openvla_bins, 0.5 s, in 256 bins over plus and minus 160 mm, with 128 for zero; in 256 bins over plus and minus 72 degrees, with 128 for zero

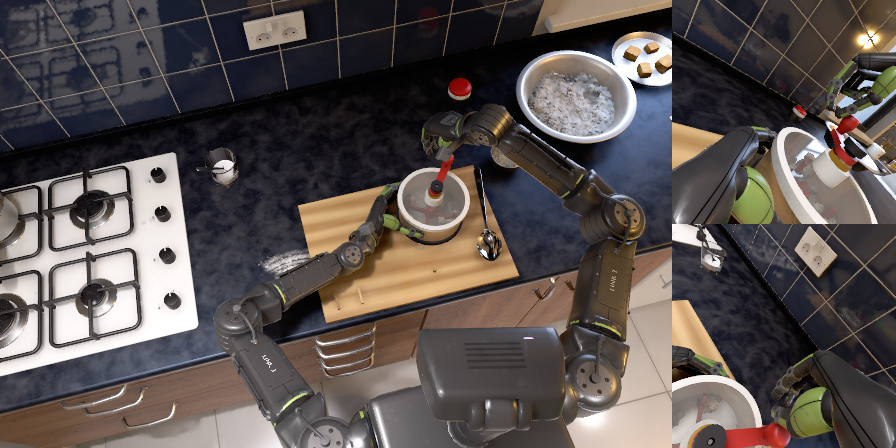R 231 -168 1293, 4 45 89, -62 -69 37, 4, tips 14 37 124, 24 56 125, 6 57 125, -10 40 66, -22 39 59. L 187 -40 1351, 95 -11 30, 24 86 -45, 96, tips 15 26 115, 21 -114 120, 4 -112 122, -12 -112 118, -28 -105 102. Base. Camera 1263, -4 -45 -89

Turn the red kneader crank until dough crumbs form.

187 171 101 128 128 128 13 129 128 128 128 128 128 128 128 128 128 128 128 128 128 128 129 128 128 128 128 128 255 129 125 129 127 129 128 128 130 129 128 127 128 128 129 129 128 128 128
